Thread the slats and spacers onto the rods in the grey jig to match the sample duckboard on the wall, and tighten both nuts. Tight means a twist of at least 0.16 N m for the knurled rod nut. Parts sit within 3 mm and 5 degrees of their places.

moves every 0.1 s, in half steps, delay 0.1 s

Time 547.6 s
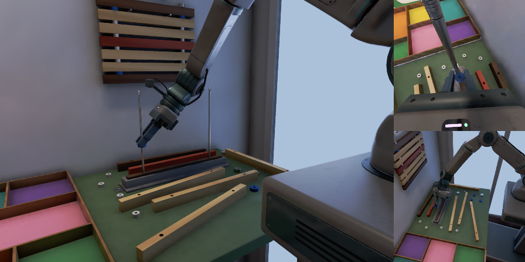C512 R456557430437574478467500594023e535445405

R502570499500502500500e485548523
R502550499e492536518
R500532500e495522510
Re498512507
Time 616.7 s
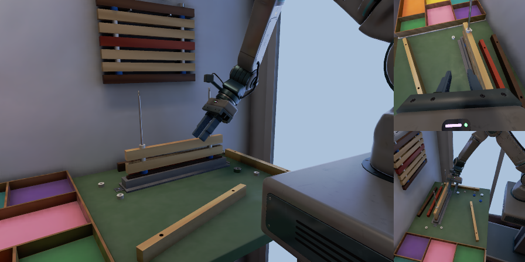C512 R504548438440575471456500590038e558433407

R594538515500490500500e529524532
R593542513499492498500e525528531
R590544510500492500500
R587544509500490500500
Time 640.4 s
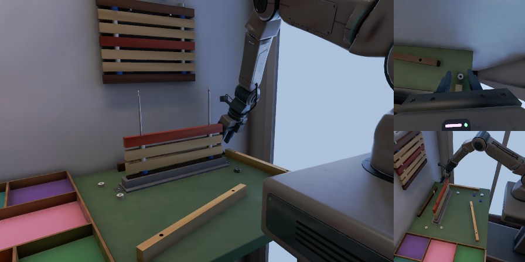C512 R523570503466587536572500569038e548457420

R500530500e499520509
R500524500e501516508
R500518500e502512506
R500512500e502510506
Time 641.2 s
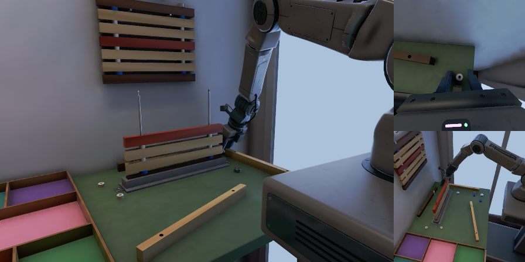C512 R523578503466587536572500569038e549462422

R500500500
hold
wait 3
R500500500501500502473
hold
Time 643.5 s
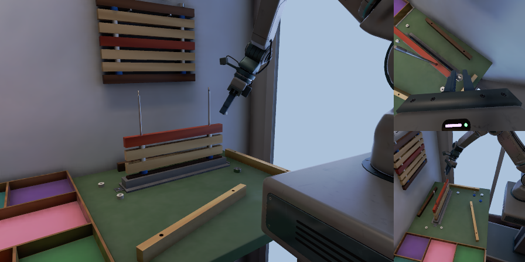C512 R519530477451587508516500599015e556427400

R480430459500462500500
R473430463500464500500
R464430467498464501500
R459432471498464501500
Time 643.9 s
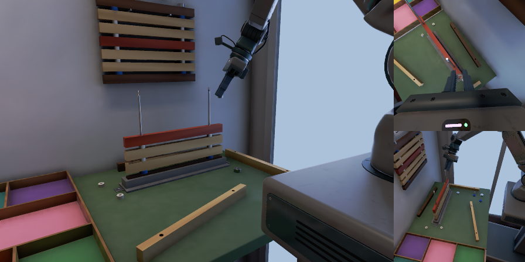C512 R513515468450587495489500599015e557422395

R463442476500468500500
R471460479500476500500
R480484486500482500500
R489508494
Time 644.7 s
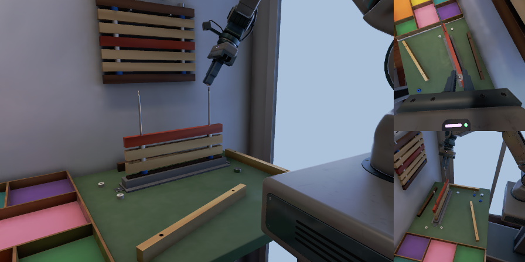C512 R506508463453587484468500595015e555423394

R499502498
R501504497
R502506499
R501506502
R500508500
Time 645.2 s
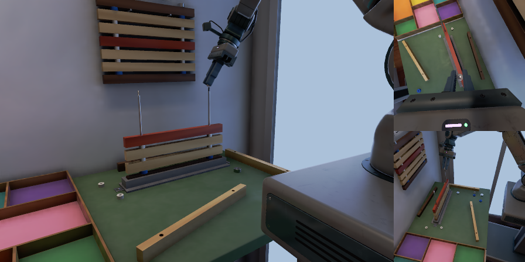C512 R506509463453587484468500595015e555423395

R500510500
hold
hold
hold
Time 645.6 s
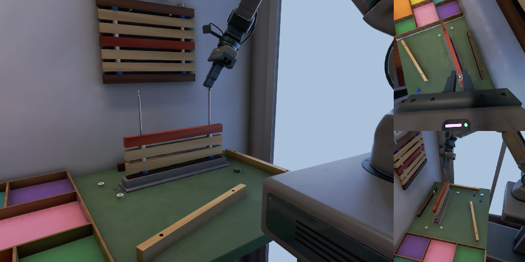C512 R506511463453587484468500595015e555423395

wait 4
R500516500
R499536498
R500562500
R501578502
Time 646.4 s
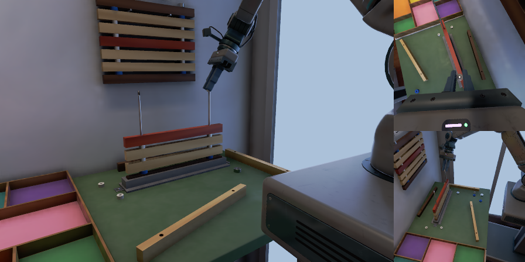C512 R506516463453587484468500595015e554426397

R501584502
R500580500
R500568500502500499500
R499554498
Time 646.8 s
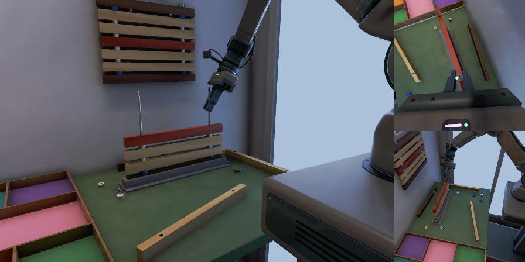C512 R506535463453587484468500595015e552432404

R499536498
R500522500
R500512500
hold
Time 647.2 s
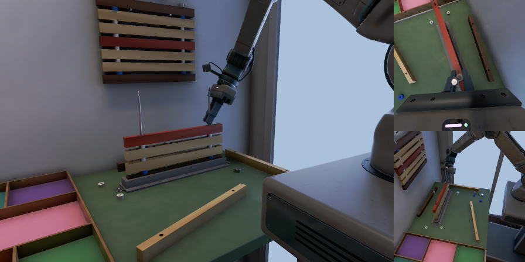C512 R506541463453587484468500595015e552435406

hold
R501500502500500500523
hold
hold
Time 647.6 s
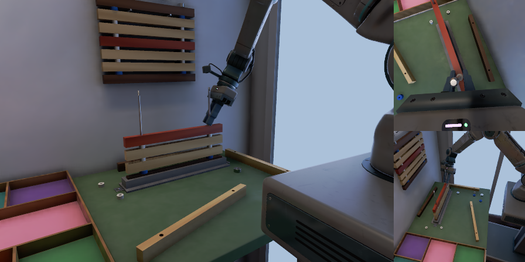C512 R506541463453587484468500595039e552435406

hold
R502498499
R517488504
R533476509
R548472501498502501500
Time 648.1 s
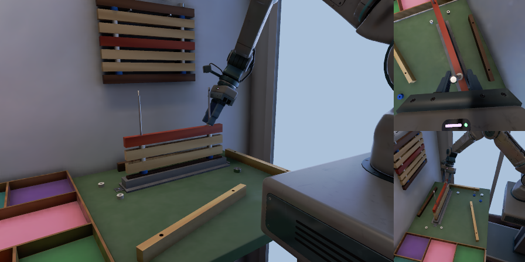C512 R509539464453587484468500595038e554433405

R553476486499504503500
R537488462500508504500
R512504442500512504500
R477522434498514505500e496478474
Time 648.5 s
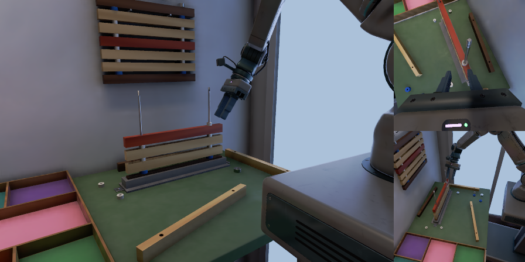C512 R517536457449585487474499597038e559426400

R445534435497514508500e482492481
R428540440498514507500
R421540445498516507500
R419540446498516507500
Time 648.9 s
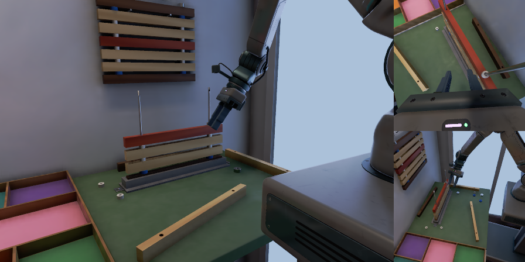C512 R505543445444583491483500599038e555426398

R418542448498514507500
R416542449500514506500
R417542451500514506500
R417542453501514508500
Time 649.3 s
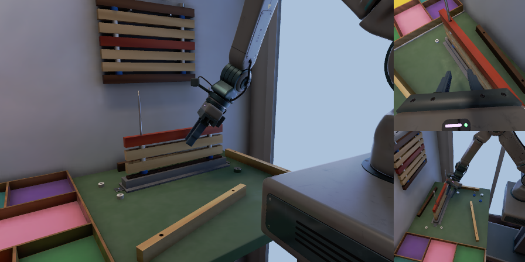C512 R486552434440580497494500600038e549430400

R419540450501514508500e455532507
R419538450500514506500e436530490
R418536448500514506500
R418530448500512506500
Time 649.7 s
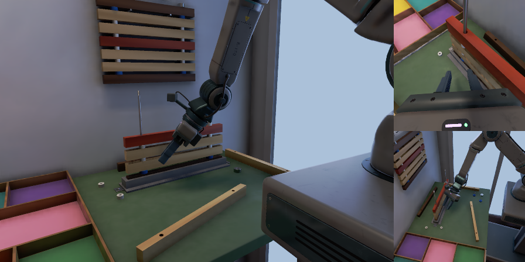C512 R468561423436577503505500600038e536437398

R419522446501508504500
R424512448501506504500
R435506454
R454502469
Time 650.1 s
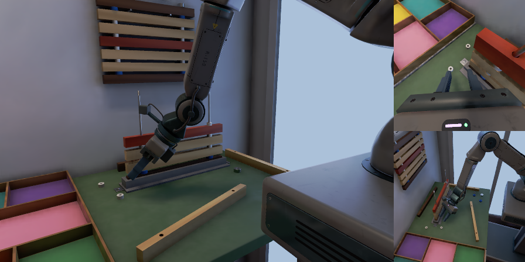C512 R451566412434575507510500599038e522441389

R469500482
R486500491
hold
hold
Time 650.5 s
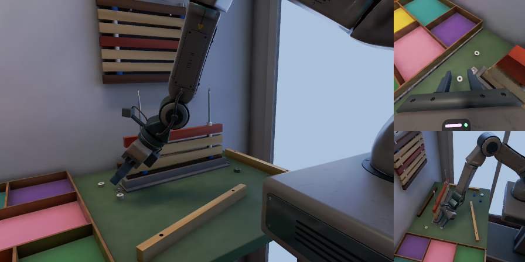C512 R445566408434575507510500599038e519442386

hold
hold
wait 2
R500500500500502500487
hold
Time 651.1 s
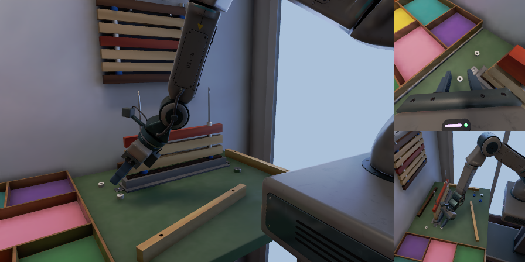C512 R446566408434574508511500599025e519442386

R500500500500500500500
hold
R500506500
R497520497
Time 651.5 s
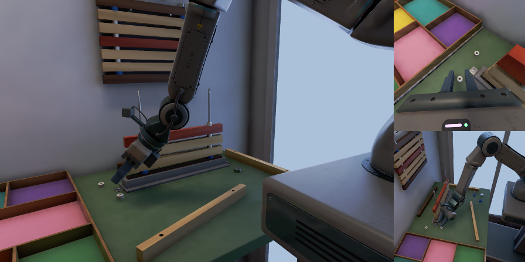C512 R446566408434574508511500599025e519443386

R497532497
R498536501
R500532500
R500526500
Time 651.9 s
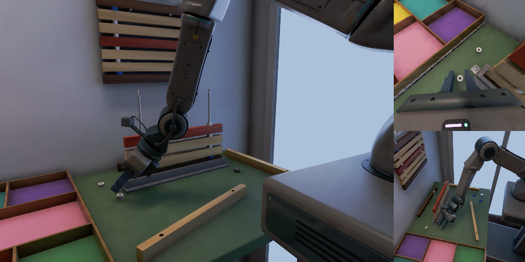C512 R445574408434575507511500599025e515448387

R500520500
R502516499
R502510499
R500506500
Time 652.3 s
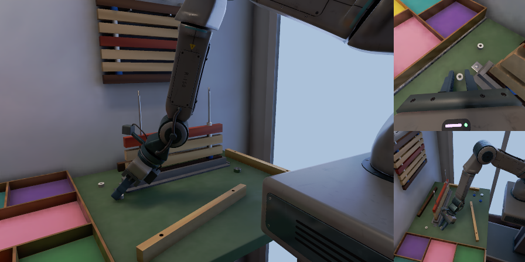C512 R445577408434574508511500599025e513451387

hold
hold
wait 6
R500500500500500500486
hold
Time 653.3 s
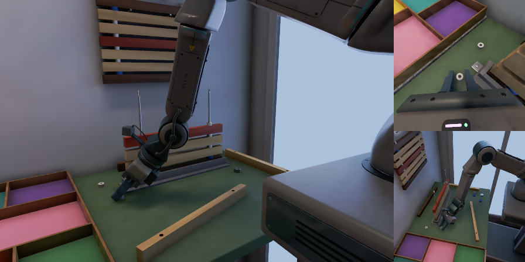C512 R445577408434574508511500599023e513451387

hold
hold
R500490500
R502470499
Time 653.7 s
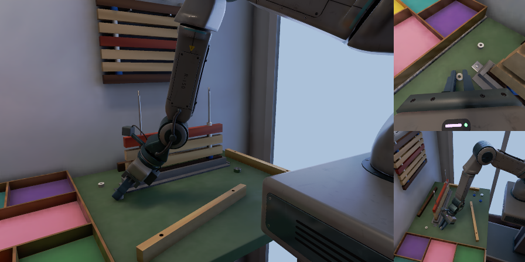C512 R445577408434574508511500599015e513451387

R515448499500496500500
R533428496500488500500
R544416498500482500500
R546412504498476501500e602436542
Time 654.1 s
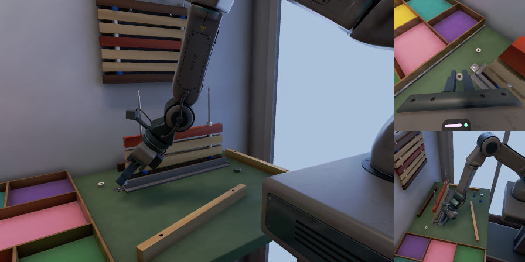C512 R452560407433574502502499600015e524438388

R536414510498474501500e610450552
R522420519498474501500e592462537
R513424523500476500500e555466504
R508420527500476500500e529464476
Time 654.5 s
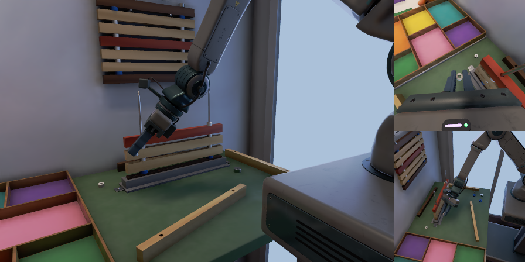C512 R457545411434574490485500599015e542429394

R508410531500474500500
R506406532499472498500
R504406533499472498500
R504406533500474500500
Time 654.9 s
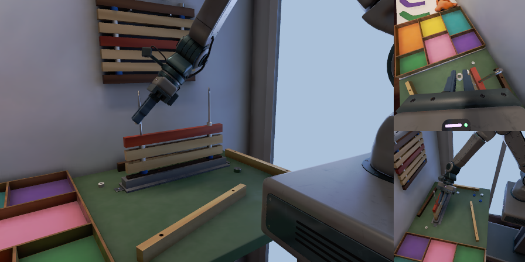C512 R458524417437574477466500594015e545422387

R507402536500474500500
R506412536500476500500
R500430534500480500500
R493460531498486501500
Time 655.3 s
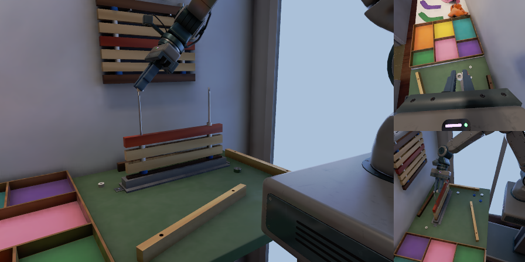C512 R459506425442575467450500587015e547421387

R487490528
R486514520
R491522510
R497518503
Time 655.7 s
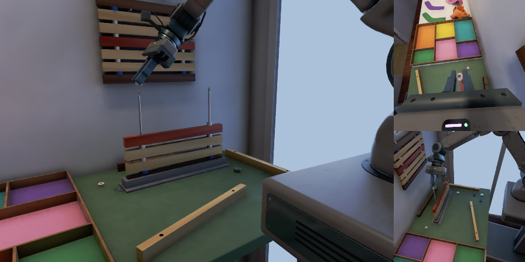C512 R456507429443574465448500585015e544425391

hold
hold
hold
R498502501
R498504501
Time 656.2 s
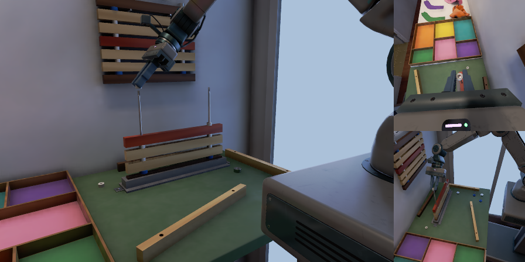C512 R456508429443574465448500585015e544426391

R500506500
R502506499
R502508499
R500510500
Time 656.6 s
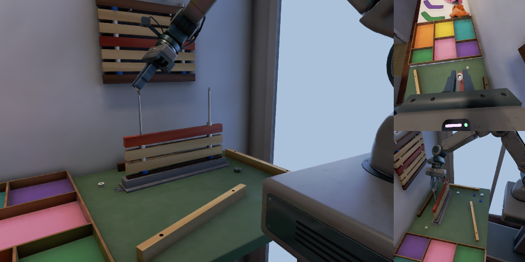C512 R456509429443574465448500585015e544426391

hold
R500502500
hold
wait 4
R500516500
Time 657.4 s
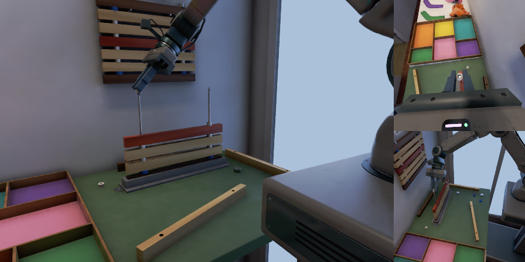C512 R456510429443574465448500585015e544427392

R499536498
R499560498
R498576501
R500582500
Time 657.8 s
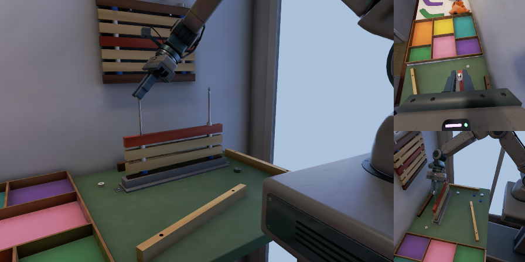C512 R456520429443574465448500585015e541431396

R500582500
R501570497
R499556498
R499538498
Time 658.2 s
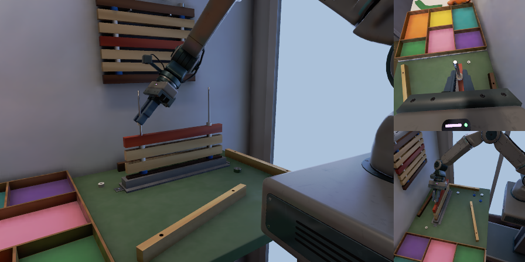C512 R456536429443574465448500585015e539438401

R499526498
hold
R500504500
hold
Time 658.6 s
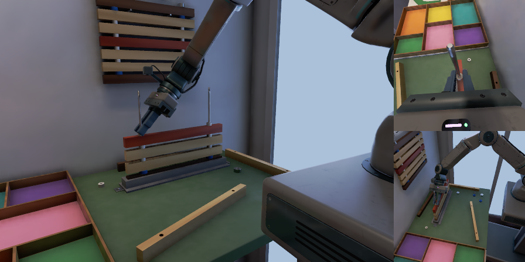C512 R456541429443574465448500585015e538440402

hold
R499502498500500500523
hold
R500500500
hold
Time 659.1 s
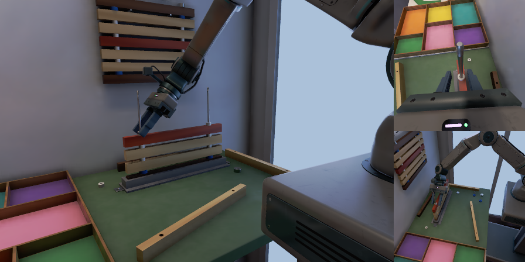C512 R456541429443574465448500585038e538440402

R509492507
R523482515
R544474519502494499500
R564474520501486497500
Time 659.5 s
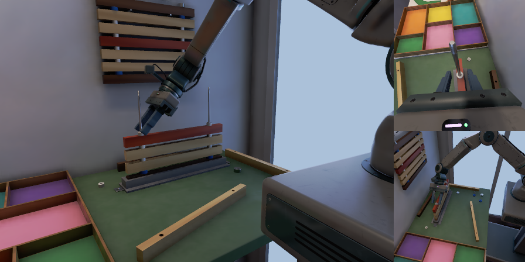C512 R459538431443574465447500585038e541437402

R576482514503478497500
R584498500502470495500
R584506491504466494500
R584508491504464494500
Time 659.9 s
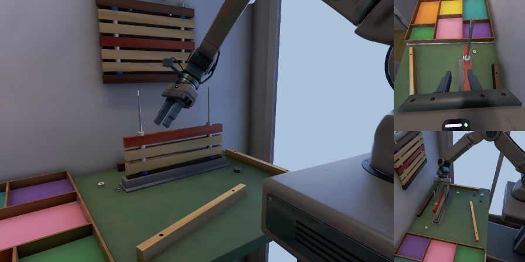C512 R479536432454577456430499572038e547435403

R584506491504464494500
R586508490505464496500
R584512491505462496500
R581514494505462496500
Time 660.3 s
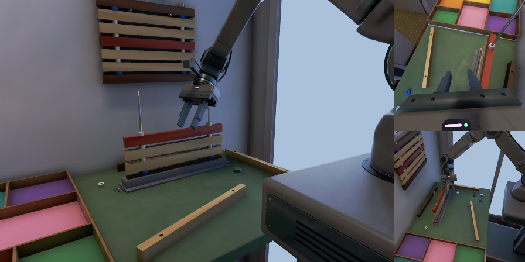C512 R497538430470580449414499550038e551433404

R579516499505464496500
R576518503507464495500
R576520507507464497500
R573524511506464498500
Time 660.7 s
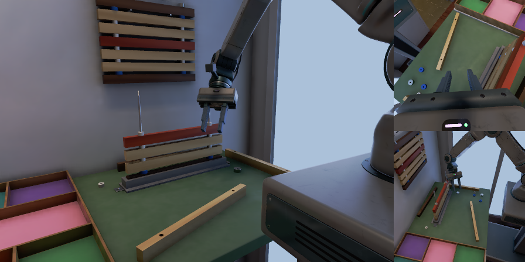C512 R512541430484583447404500528038e554433405

R573526512506464498500
R574528514507464497500
R575530516508464499500
R572534519506464500500
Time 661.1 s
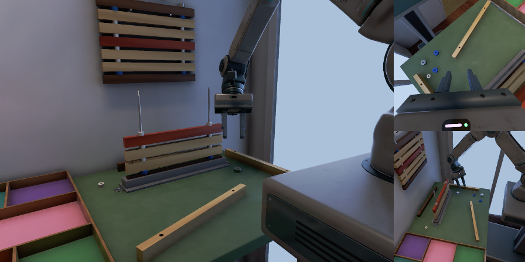C512 R531548433501586449400500498038e556434407

R569536523506464500500
R566538526507464502500
R564538527507464502500
R566540526507464502500
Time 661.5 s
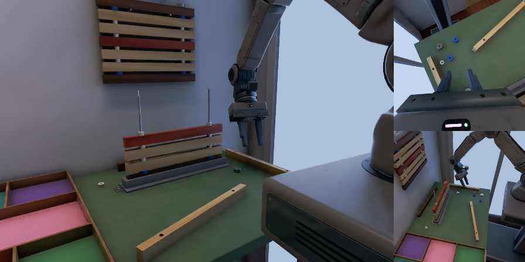C512 R545556439513588455404499471038e559438411

R561538526507466502500
R552532525507470502500
R542526520504476500500
R529518514503484501500
